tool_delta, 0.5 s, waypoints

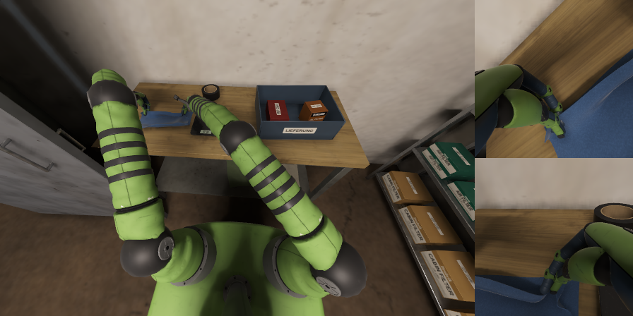R -311 617 733, -58 80 13, 12 -7 99, 0, tips 8 46 143, 22 38 142, 6 57 144. L -540 621 734, -12 99 -5, -16 -7 -98, 0, tips 16 -40 145, 24 -51 143, 6 -51 146. Camera 647, 0 83 56, 100 0 0

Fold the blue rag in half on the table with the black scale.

R497510500500500500500t508518497i497491494m499488497 L502499500500500500500t502463490i494521490m499517491
